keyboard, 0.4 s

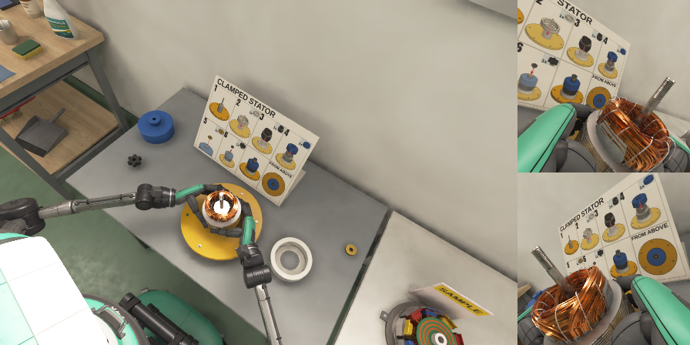R -26 841 348, -77 35 53, 54 -9 84, 96, tips 14 -15 122, 20 112 121, 4 110 124, -14 103 122, -28 102 103. L -52 837 366, 80 35 -49, -55 10 -83, 96, tips 13 15 122, 19 -111 121, 3 -108 125, -13 -104 121, -28 -102 104. Base. Camera 932, 8 85 52, 100 -10 0

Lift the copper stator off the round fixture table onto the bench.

R> a2 r9 s3 k1 j1 x1 L> a2 r9 s3 k2 j1 x2
